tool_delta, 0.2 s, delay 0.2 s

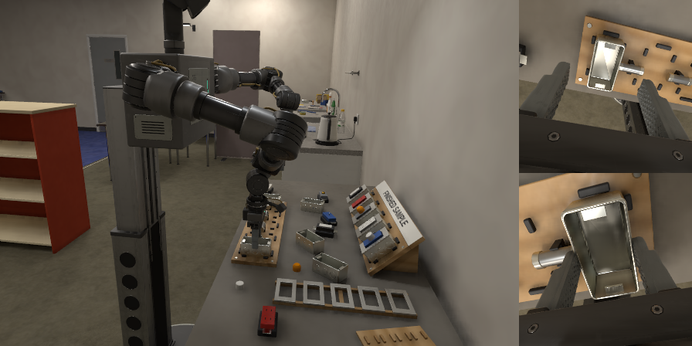R 3 557 1059, 1 100 0, -13 0 -99, 53. L 111 414 1497, 0 100 0, -13 0 -99, 70. Base. Camera 619, 1 29 96, 100 -2 0

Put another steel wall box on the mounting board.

R499500501500500500517 L500500500 B500500500
